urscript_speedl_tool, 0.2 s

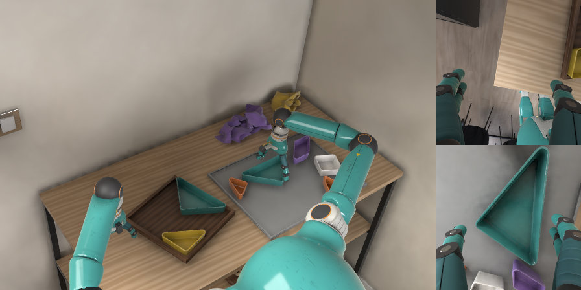R 313 1397 1522, 0 100 0, -59 0 80, 126, tips 0 -75 146, 12 74 147, -12 74 147. L -211 1259 990, 0 100 0, 70 0 71, 126, tips 0 75 145, 12 -74 147, -12 -74 147. Base. Camera 1469, 5 65 76, 100 -7 0

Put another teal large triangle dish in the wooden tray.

speedl(in_tool([-0.005, -0.001, 0.051, 0.00, 0.00, 0.00]), a=5) # right
rq_move(0) # right
set_thumb([0.000, 0.000, 0.000]) # right
set_index([0.000, 0.000, 0.000]) # right
set_middle([0.000, 0.000, 0.000]) # right
speedl(in_tool([0.000, 0.000, 0.000, 0.00, 0.00, 0.00]), a=5) # left
rq_move(0) # left
set_thumb([0.000, 0.000, 0.000]) # left
set_index([0.000, 0.000, 0.000]) # left
set_middle([0.000, 0.000, 0.000]) # left
set_base([0.000, 0.000, 0.00])
